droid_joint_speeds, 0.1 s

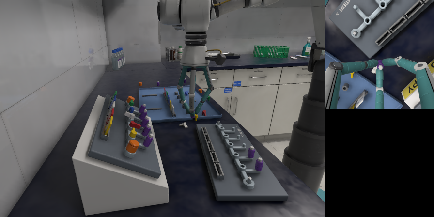R joints 65 44 -69 91 -108 92 -117, 532 -186 74, 0 0 -100, 94 -34 0, 8, tips 0 -9 198, 10 6 199, -9 5 198. Torso joints 441. Base. Camera 947 233 326, -53 -75 -38, -81 58 -2

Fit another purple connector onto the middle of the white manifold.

[0.17, -0.51, -0.19, -0.07, 0.02, 0.07, -1.00, 1.00, 0.000, 0.000, 0.000, 0.000, 0.000, 0.000, 0.000, 0.000, 0.000, 0.000, 0.000, 0.000, 0.00]
